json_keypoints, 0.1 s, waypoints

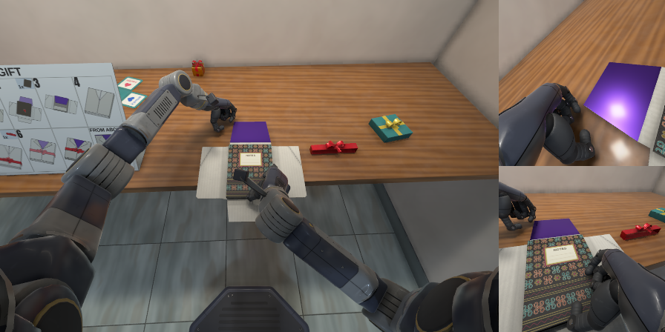R 437 -24 12, 35 41 -84, 82 -57 6, 31, tips 17 15 107, 16 78 108, 6 44 74, -10 40 66, -21 39 59. L 682 79 8, -15 -19 -97, -80 61 1, 18, tips 17 -24 107, 17 -70 107, 6 -44 74, -10 -41 66, -21 -39 60. Base. Head 0 54. Camera 106 0 558, 59 0 -81, 0 -100 0
{"right": {"points": [395.8, -73.2, 113.1, 416.5, -9.5, 10.4, 458.1, -38.3, 13.4], "thumb": [16.7, 15.4, 107.1], "index": [15.8, 78.4, 107.8], "middle": [6.2, 43.7, 74.5], "ring": [-9.8, 40.3, 66.2], "little": [-21.5, 39.1, 59.5]}, "left": {"points": [699.8, 101.3, 124.2, 666.5, 90.0, 8.0, 696.6, 67.1, 7.7], "thumb": [16.6, -23.9, 106.6], "index": [16.9, -69.8, 107.5], "middle": [6.0, -43.6, 73.9], "ring": [-9.6, -40.6, 66.0], "little": [-21.5, -39.0, 59.6]}, "base": [0.0, 0.0, 0.000], "head": [-0.003, 0.940]}

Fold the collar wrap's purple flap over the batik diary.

{"right": {"points": [392.9, -73.4, 111.0, 417.1, -9.7, 9.0, 458.4, -38.4, 13.4], "thumb": [15.7, 14.4, 108.1], "index": [15.7, 78.6, 107.8], "middle": [6.2, 43.8, 75.0], "ring": [-10.1, 40.3, 66.6], "little": [-21.0, 38.8, 58.8]}, "left": {"points": [699.0, 100.4, 115.3, 665.4, 89.2, -0.9, 696.0, 66.0, -1.2], "thumb": [16.8, -23.2, 106.4], "index": [16.6, -69.7, 107.4], "middle": [6.0, -43.6, 73.5], "ring": [-9.6, -40.7, 66.1], "little": [-21.8, -38.9, 59.7]}, "base": [-0.2, 0.3, 0.000]}
